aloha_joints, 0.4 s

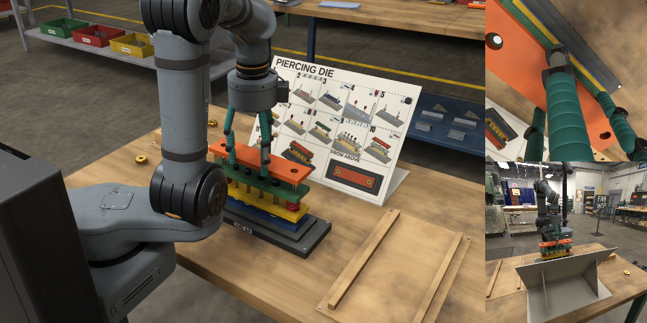R joints 58 -67 -1 119 -20 72 81, 396 -95 171, 1 0 -100, -100 4 -1, 82. Torso joints 760. Base. Camera -294 -560 686, 69 50 -53, 57 -82 -3
[1.021, -1.171, -0.015, 2.075, -0.349, 1.260, 1.412, 0.64, 0.760, 0.000, 0.000, 0.000]

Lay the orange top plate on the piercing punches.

[1.021, -1.174, -0.021, 2.083, -0.346, 1.250, 1.418, 0.54, 0.760, 0.000, 0.000, 0.000]
